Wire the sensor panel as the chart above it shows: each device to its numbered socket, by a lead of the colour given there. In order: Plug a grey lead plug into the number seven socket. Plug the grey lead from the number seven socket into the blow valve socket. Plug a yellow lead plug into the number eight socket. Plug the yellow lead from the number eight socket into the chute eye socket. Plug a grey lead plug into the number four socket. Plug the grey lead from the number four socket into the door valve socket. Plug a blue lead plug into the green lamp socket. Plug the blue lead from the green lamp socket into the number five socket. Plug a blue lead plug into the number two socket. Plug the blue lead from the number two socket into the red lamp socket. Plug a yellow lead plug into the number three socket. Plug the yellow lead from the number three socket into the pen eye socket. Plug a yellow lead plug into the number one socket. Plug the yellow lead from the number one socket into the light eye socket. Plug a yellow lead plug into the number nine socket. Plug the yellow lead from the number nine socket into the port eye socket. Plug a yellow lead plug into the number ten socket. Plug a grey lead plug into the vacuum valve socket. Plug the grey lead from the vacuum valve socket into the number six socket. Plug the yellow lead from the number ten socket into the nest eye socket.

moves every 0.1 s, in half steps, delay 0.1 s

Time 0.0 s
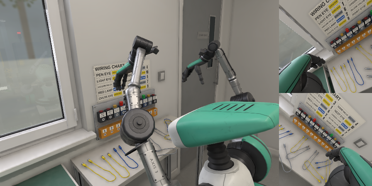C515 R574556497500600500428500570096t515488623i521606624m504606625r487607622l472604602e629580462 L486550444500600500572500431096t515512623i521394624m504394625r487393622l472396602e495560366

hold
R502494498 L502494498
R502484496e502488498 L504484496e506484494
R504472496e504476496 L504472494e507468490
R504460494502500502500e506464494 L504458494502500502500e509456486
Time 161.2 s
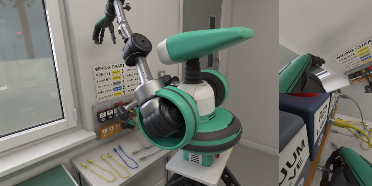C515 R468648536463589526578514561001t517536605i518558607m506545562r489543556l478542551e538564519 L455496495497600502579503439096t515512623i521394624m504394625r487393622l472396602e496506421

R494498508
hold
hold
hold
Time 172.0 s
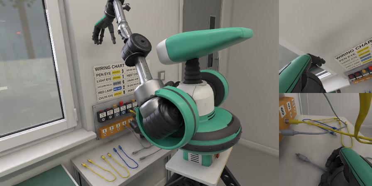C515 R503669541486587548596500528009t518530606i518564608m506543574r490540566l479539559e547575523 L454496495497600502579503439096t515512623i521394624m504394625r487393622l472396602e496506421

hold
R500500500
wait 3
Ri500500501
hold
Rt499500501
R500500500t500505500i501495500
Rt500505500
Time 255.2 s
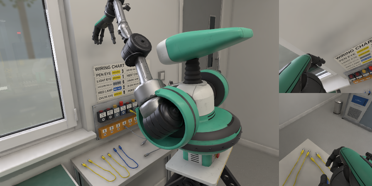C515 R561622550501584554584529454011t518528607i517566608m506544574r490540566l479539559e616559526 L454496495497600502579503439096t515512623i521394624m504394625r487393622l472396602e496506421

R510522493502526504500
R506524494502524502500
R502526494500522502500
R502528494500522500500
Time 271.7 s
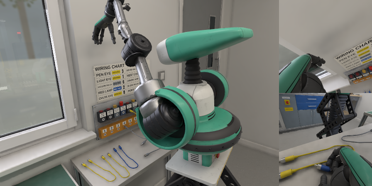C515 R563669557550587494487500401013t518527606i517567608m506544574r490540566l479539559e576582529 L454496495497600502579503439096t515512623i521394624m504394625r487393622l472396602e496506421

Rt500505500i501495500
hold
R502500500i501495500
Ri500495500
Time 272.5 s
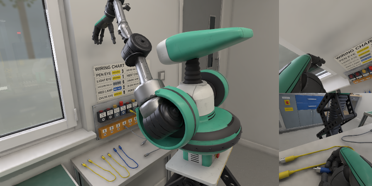C515 R563669557550587494487500401004t518533607i518559608m506544574r490540566l479539559e576582530 L454496495497600502579503439096t515512623i521394624m504394625r487393622l472396602e496506421

Rt500503498i501495497m500500498r500501498l500500499
Rt501505497i502492496m500500497r500500497l500500497
Rm500500497l501500497
Rt501506497m500500497r500500497
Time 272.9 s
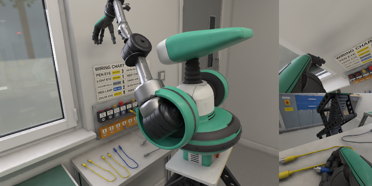C515 R563669557550587494487500401003t518533606i519558607m506544573r490540564l479539558e576582530 L454496495497600502579503439096t515512623i521394624m504394625r487393622l472396602e496506421

Rm500500497r500500497l501501497
Rm500500497
Rm500500497r500500497l500500498
Rm500500497r500501497l500500498
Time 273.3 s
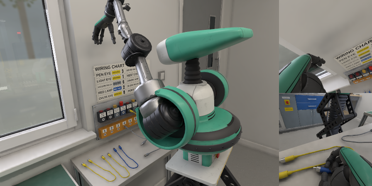C515 R563669557550587494487501401002t518534606i519557607m506544569r490540561l479540554e576582530 L454496495497600502579503439096t515512623i521394624m504394625r487393622l472396602e496506421

R500498500t500508496i500492496m500500497
R500494498t501513494i502488494m500500497l500501499
R500486498t501514493i502487493r500501498l500501499
R502478496m500501498
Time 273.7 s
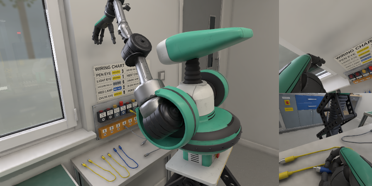C515 R563668557550587494487501401002t518534607i523557608m506544565r490541558l479540553e576581530 L454496495497600502579503439096t515512623i521394624m504394625r487393622l472396602e496506421

R504472494t502515492l500501499
R506466492502496498500i498488493r499501499
R505458486506492498500
R505452474512488499500
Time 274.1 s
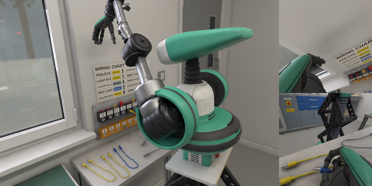C515 R564662556550586496489502401001t516534606i522556608m506545563r490542556l478541551e582576532 L454496495497600502579503439096t515512623i521394624m504394625r487393622l472396602e496506421

R504448468516484499500
R500450470514480499500i500487492m500500499r500501499
R493452476510478499500
R491454481504476498500
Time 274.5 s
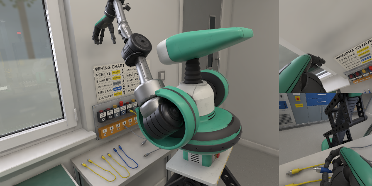C515 R564651550550586512502513401001t516534606i520557608m506545563r490543556l478541551e595567532 L455496495497600502579503439096t515512623i521394624m504394625r487393622l472396602e496506421

R493454486500472498500
R495456488500470498500
R493458490500470498500
R493458488500472496500
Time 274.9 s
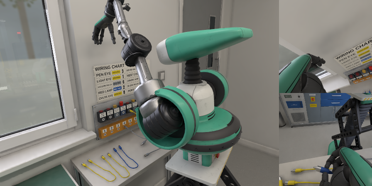C515 R562642548547585524523515404001t517534606i519557608m506545562r490543556l478541551e599563532 L454496495497600502579503439096t515512623i521394624m504394625r487393622l472396602e496506421

R493458488500472496500
R493460488500470498500
R493462490500470498500
R491462489500470498500
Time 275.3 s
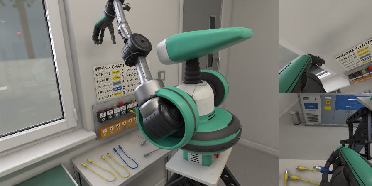C515 R561633546541584534544515411001t517534606i519557608m506545562r490543556l478541551e600561532 L454496495497600502579503439096t515512623i521394624m504394625r487393622l472396602e496506421

R491464487500470498500
R491466485500470498500
R491466487500472498500e498482500
R489468489498472498500e494472502
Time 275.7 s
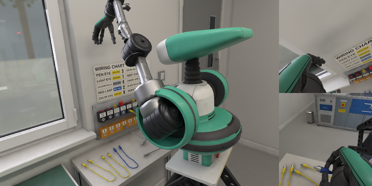C515 R558625544533584543563514424001t517534606i519557608m506545562r490543556l478541551e601560531 L454496495497600502579503439096t515512623i521394624m504394625r487393622l472396602e496506421

R487468489498470498500e490468501
R485468489500470498500e488468501
R484468491500470498500e488466501 Le494498496
R482468493500470498500e488468499
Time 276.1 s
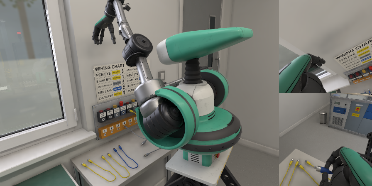C515 R555618542524584549579513440001t517534606i519557608m506545562r490543556l478541551e600553532 L454496495497600502579503439096t515512623i521394624m504394625r487393622l472396602e497506422

R478468493500472498500e486468499
R476468493498472498500e484470499
R474468495498470498500e486472499
R474470495500470500500e486474497
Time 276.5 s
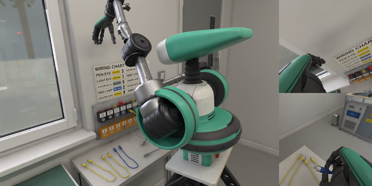C515 R550611540513584553590512458001t517534606i519557608m506545562r490543556l478541551e597546532 L454496495497600502579503439096t515512623i521394624m504394625r487393622l472396602e496506421

R472474492500470500500e486476497
R472474490498470498500e486480497
R472476490498470498500e486482497
R470478492500470500500
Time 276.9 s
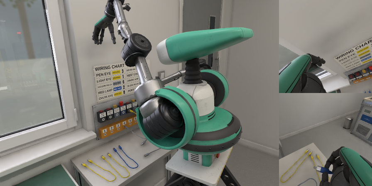C515 R543606539502584554597511480001t517534606i519557608m506545562r490543556l478541551e594541531 L454496495497600502579503439096t515512623i521394624m504394625r487393622l472396602e496506421

R468480492500470500500
R467482488500470498500
R465484486500470498500
R461486484500470500500
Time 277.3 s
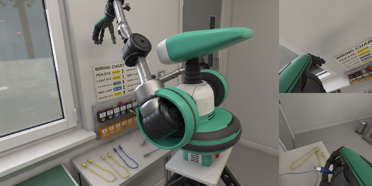C515 R536602537490584553599510502001t517534606i519557608m506545562r490543556l478541551e591538531 L454496495497600502579503439096t515512623i521394624m504394625r487393622l472396602e496506421

R453488481500470500500
R449488479500470500500
R447488477500470498500
R445490475500470498500
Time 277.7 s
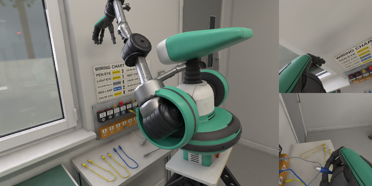C515 R525599533479584550597509524001t517534606i519557608m506545562r490543556l478541551e584535530 L454496495497600502579503439096t515512623i521394624m504394625r487393622l472396602e496506421

R445492475500470500500
R443492475500470500500e461480490
R445494475500470498500e461480488
R449494477500470498500
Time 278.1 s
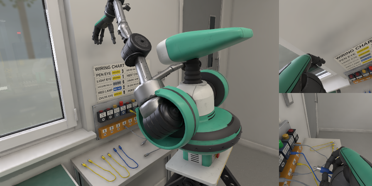C515 R513598527470585544589508545001t517534606i519557608m506545562r490543556l478541551e575531529 L454496495497600502579503439096t515512623i521394624m504394625r487393622l472396602e496506421

R453496481500472500500
R457504484500480500500
R459514486500490500500
R461524488500494502500
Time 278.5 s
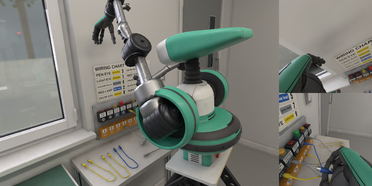C515 R503598523464585539580507560001t517534606i519557608m506545562r490543556l478541551e568529527 L455496495497600502579503439096t515512623i521394624m504394625r487393622l472396602e496506421

R461532488500494502500
R465542488500494500500
R467548488500492500500
R470548490
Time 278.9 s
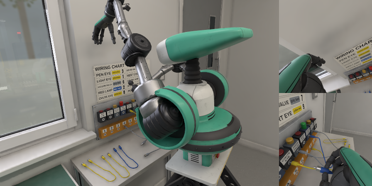C515 R494606520462585537577507563001t517534606i519557608m506545562r490543556l478541551e559532525 L454496495497600502579503439096t515512623i521394624m504394625r487393622l472396602e496506421

R474544491500494502500
R480538493
R486530495500496500500
R490522497
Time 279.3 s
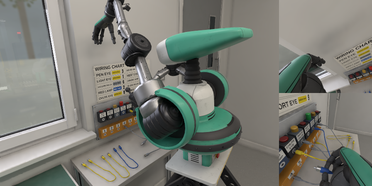C515 R489615519461585536575507566001t517534606i519557608m506545562r490543556l478541551e551536523 L454496495497600502579503439096t515512623i521394624m504394625r487393622l472396602e496506421

R494516498
R498508500
hold
hold
